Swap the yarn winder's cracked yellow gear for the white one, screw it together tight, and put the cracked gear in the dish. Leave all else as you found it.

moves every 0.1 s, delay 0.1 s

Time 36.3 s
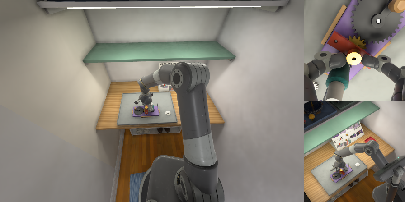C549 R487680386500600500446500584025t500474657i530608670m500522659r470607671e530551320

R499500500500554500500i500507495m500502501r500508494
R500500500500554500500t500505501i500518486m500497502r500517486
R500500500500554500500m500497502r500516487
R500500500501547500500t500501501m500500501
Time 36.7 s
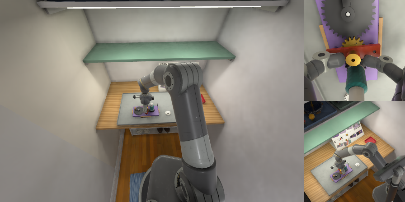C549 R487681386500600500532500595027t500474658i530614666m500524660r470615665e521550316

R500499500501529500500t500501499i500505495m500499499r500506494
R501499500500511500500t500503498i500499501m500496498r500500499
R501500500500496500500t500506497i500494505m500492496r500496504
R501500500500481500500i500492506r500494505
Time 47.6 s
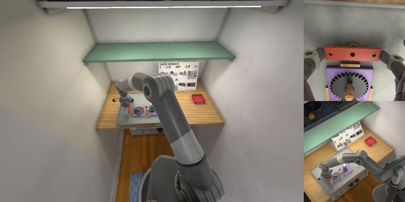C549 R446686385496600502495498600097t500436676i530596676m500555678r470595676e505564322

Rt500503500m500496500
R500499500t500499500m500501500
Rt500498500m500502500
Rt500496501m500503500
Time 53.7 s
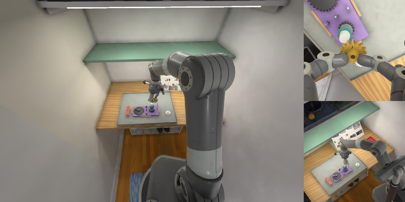C549 R509653389500600504553497585014t500478659i530596675m500515661r470595676e532538303

R555507511e522501504
R554508513502500500500
R553510515
R551510516501500499500
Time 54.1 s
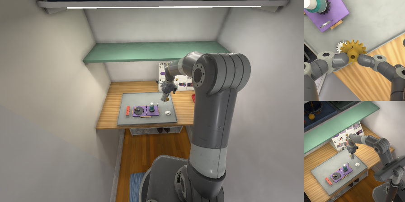C549 R535656395499600506553495584014t500478659i530595676m500515661r470595676e543538306

R551511517502500499500
R551512517
R552512517
R552513518502501500500
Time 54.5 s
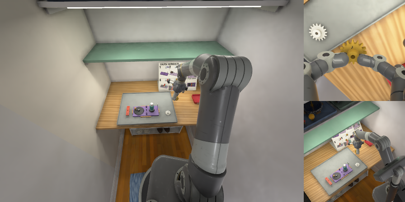C549 R555661402500600508553494584014t500478659i530595676m500515661r470595676e549542310

R551513518
R551512517502500500500
R551514516502500500500
R551515515502500500500
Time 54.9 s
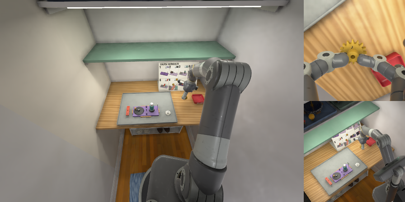C549 R578667410499600509554492584014t500478659i530595676m500515661r470595676e559549318

R552514516502500500500
R552512517
R551512517502500499500
R549512516503500499500
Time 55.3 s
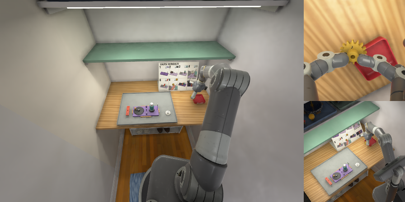C549 R601673417499599511553491584014t500478659i530595676m500515661r470595676e570560324

R544511514
R536509512
R525506509502500500500
R515503506
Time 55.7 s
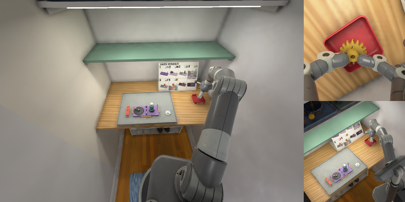C549 R619677423499599513553489584014t500478659i530595676m500515661r470595676e581575329

R507501503
hold
hold
hold
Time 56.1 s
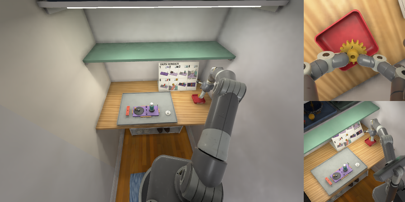C549 R621678424499599514553489584014t500478659i530595676m500515661r470595676e583577330

R498505500498500499500
R496513500494500499500
R494521502492500500500
R496524502491500500500
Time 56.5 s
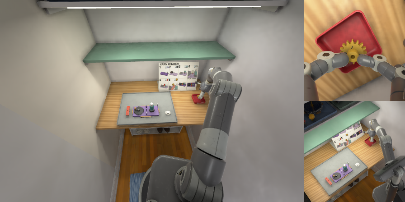C549 R620681424500600508553493584013t500478659i530595676m500515661r470595676e582580332

R498521501492500499500
R498515501494500499500
R499507500
R500503500499500500500t500506497m500492496
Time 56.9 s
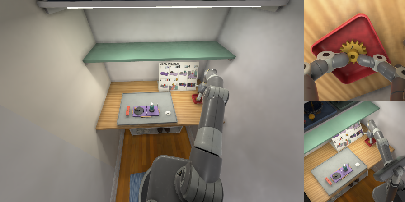C549 R619690424500600498553502585013t500478659i530595676m500515661r470595676e580594338

R500500500t500502499m500497499
Rt500499500m500501500
Rt500498500m500502500
R500499500t500496500m500504500
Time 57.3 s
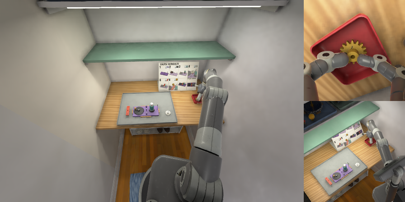C549 R619690424501600497553502585015t500478659i530595676m500516661r470595676e580596339

Rt500494500i500504498m500507500r500504498
Rt500494500i500515492m500509500r500516491
Rt500497500i500517491r500522487
Rt500499499i500520487r500522486
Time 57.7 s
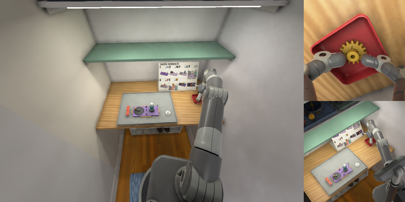C549 R619689425500600497553502585027t500473659i530603672m500523661r470604672e580596339

Ri500516489r500515489
R500498500501500500500i500511491r500508493
R500492500504500500500i500507495r500504496
R499483498507500501500r500505496
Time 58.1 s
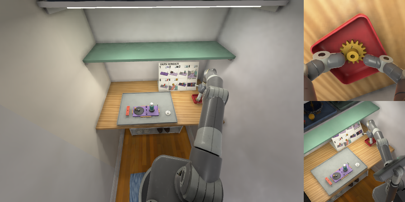C549 R619688425500600500553500585030t500472657i530622659m500526661r470620661e580592338

R495474494510499501500r500503497
R487471490510496500500r500505496
R472478484506492500500r500502498
R460487478502490499500
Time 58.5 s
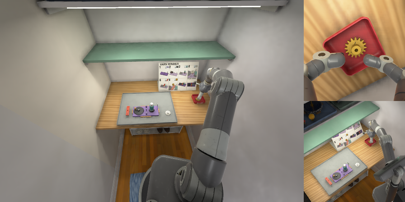C549 R615678422500599512550489586030t500472658i530624657m500526661r470624658e580575331

R455492476499488499500
R454493476498488499500
R455495477498488499500
R455497477497488499500
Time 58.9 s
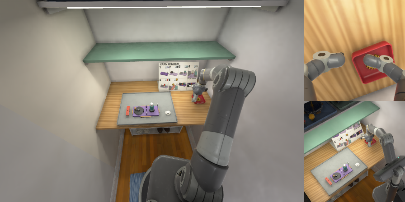C549 R595675412500599512533488594030t500472658i530624657m500526661r470625657e572558322

R456498476497488499500e485482487
R455498476497488499500e486483488
R456499476496488499500
R455500477496487499500
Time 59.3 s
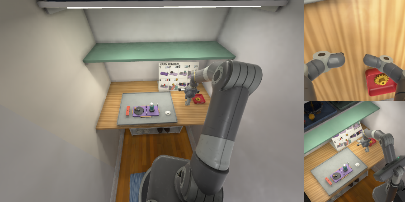C549 R575674401500600509515491598030t500472658i530624657m500526661r470625657e564549316

R454501477496487499500
R454501477497488500500
R455501476497488500500
R457500475496488500500
